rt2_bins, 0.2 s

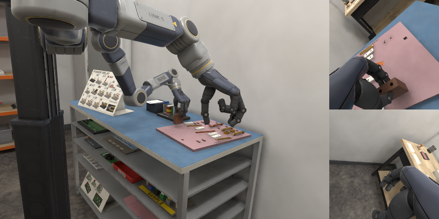R 493 -241 257, 1 0 -100, 100 0 1, 49, tips 15 14 125, 24 79 126, 6 78 125, -10 40 66, -21 40 60. L 435 416 85, -1 0 -100, -60 80 0, 15, tips 15 -31 124, 24 -61 125, 7 -61 125, -10 -40 59, -21 -40 53. Base. Camera 344 -817 428, 1 97 -25, 100 0 4

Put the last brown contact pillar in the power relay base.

0 128 128 128 128 128 128 124 128 128 128 128 128 128 128 128 128 128 128 128 128 128 128 127 136 149 129 126 165 255 128 128 128 128 128 128 128 128 128 128 127 127 128 127 126 128 128 128
